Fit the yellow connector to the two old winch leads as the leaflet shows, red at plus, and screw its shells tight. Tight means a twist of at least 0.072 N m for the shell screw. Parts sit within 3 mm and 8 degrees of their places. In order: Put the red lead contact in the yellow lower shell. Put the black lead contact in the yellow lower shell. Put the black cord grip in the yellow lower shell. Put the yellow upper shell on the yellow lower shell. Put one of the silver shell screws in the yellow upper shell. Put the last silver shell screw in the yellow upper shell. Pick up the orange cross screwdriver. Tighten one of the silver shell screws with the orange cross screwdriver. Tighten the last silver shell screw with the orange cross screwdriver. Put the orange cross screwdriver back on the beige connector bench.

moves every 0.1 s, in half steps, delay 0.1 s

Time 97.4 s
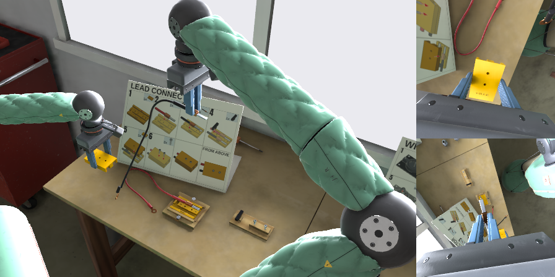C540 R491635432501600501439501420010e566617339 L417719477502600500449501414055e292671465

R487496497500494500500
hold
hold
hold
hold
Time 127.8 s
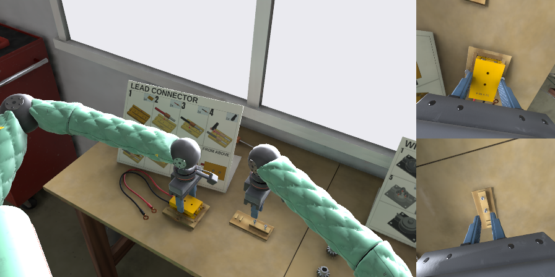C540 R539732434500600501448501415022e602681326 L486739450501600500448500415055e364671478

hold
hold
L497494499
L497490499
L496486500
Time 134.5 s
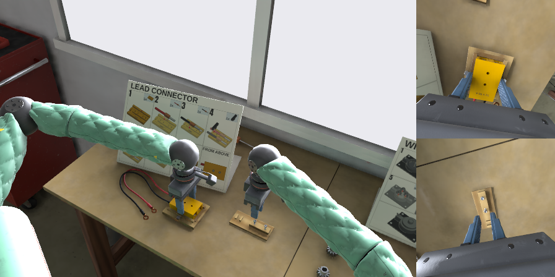C540 R539732434500600501448501415022e602681326 L486742450503600499449500414055e363674479

R496518500 L497496499
R496516500 L498482496
R496514497 L496468497
R496514497 L496452500
R496514497 L494442501499496498500
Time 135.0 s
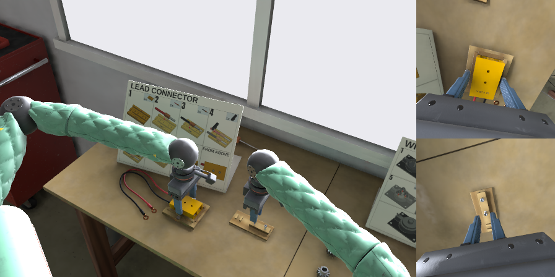C540 R539737434500600501448501415022e602682327 L486740451503600499449500414067e362673479

R499514498 L488448504496488493500
R499512498 L483456506495480489500
R497508499 L474466511490470485500
R497504499 L469466513486462480500
R499502498 L459464521479454477500e415522505
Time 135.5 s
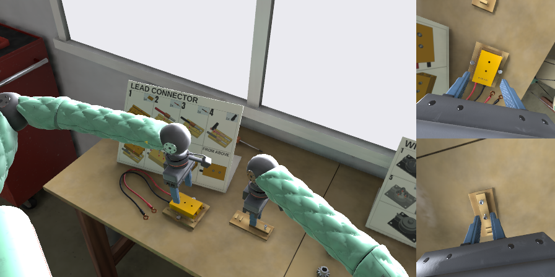C540 R539741434500600501448501414022e602683327 L483728452510599496460500408067e354670479

L454460521475450477500
L452454524470444475500
L450452525463440476500
L450454525459442476500
L452452524455442478500
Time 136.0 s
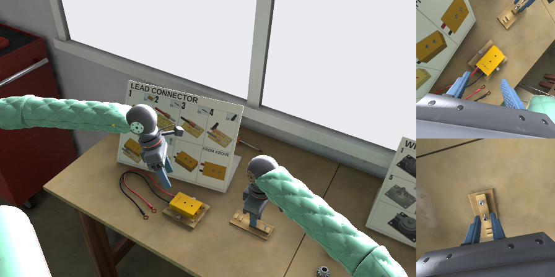C540 R539742434500600501448501415022e602683326 L473718458535592483504480402067e328676478

L452452524452446480500e410540485
L452450524449448483500
L450450525447452484500
L450454525448458486500
L454458525450464489500
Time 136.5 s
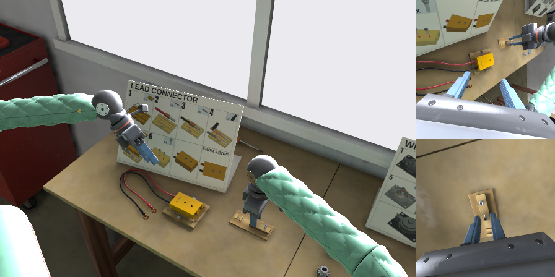C540 R539742434500600501448501415022e602683326 L461705465561573471540439432067e303685473

R497496499 L462462522455470491500
L471468514462478492500
L477476512472484494500
L485482505480490496500
L490488503487494497500
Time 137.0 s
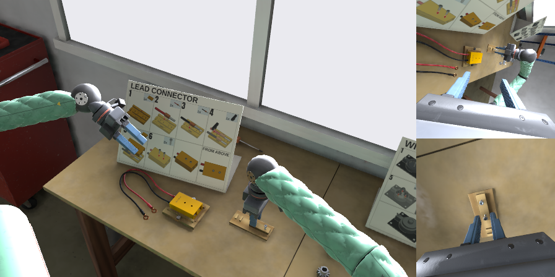C540 R539742434500600501448501415022e602683326 L453697471574557464547418468067e290692469

hold
hold
hold
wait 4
R497496499501500497478
R496496500
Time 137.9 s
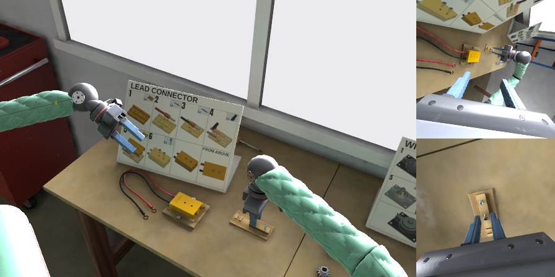C540 R539742434500600501448501415022e602683326 L452695472576553462547415476067e288693468

hold
hold
R496486497e498500510
R495470498 Le505500502
R489454501
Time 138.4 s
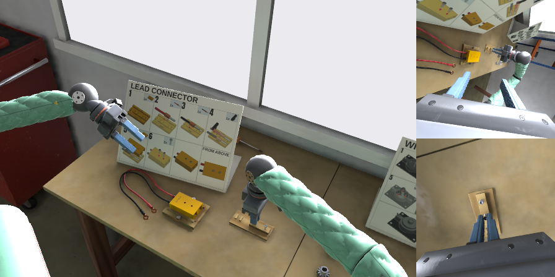C540 R538742435501600501448502415008e602683327 L452695472576553462547415476067e288693468

R479444504
R463456507
R450472512
R435484517
R420486523e476444573
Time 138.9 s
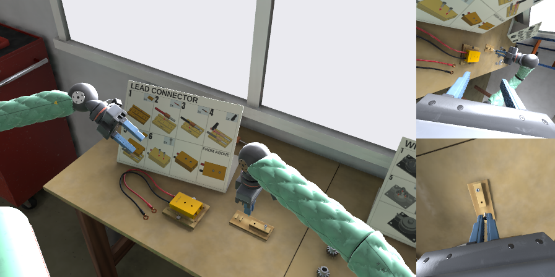C540 R533732436501600501448502415008e600675331 L452695472576553463547415476067e288692468

R396486525e467434590
R386488526e458430599
R386488526e453432598
R395488524501498502500e454442590
R409488519e455452581 L498496496
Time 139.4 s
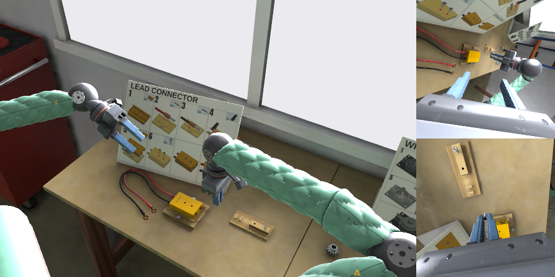C540 R510729443502600501448502415008e591658351 L452695472576553462547415476067e288692468

R427488515e460462567
R445490510
R461492506
R479498502
R493504499
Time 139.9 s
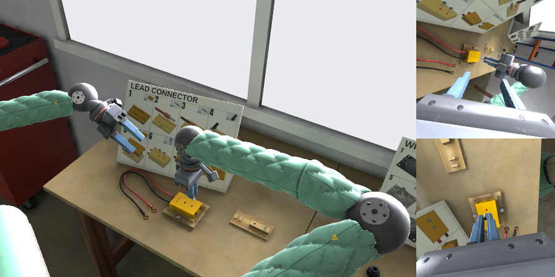C540 R490727447501600501449502414008e582648365 L452695472576553462547415476067e288692468

R500510496
R501514497
R499514498
R499514498
R498508496
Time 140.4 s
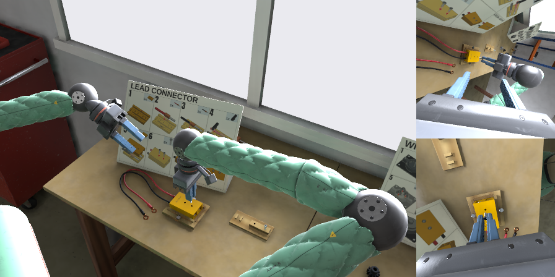C540 R489730447501600501449502414008e582649366 L452695472576553463547415476067e288692468

R501504497
hold
hold
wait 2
R500498496
R500500496
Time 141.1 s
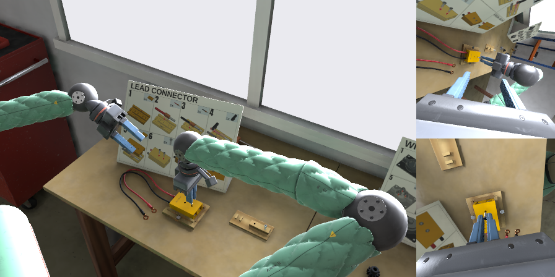C540 R489732447501600501449502414008e582650366 L452695472576553462547415476067e288692468

R500502496
R501506497
R499508498
R499510498
R496510497
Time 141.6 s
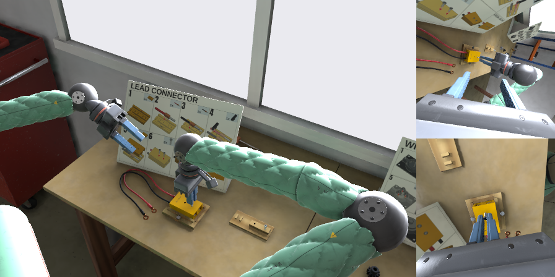C540 R490733447501600501449501414008e583650366 L452695472576553462547415476067e288692468

R496510497e501512515
R496510497
R497510499
R498510501
R500508500
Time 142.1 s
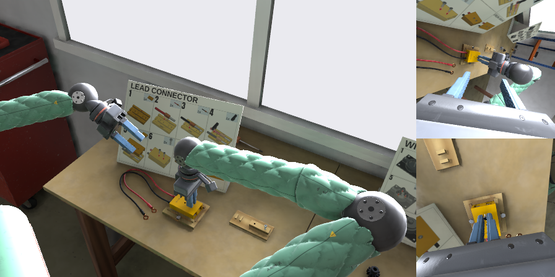C540 R489736447501600501449502414008e583652368 L452695472576553462547415476067e288692468

R499506498
hold
R499498498
hold
hold
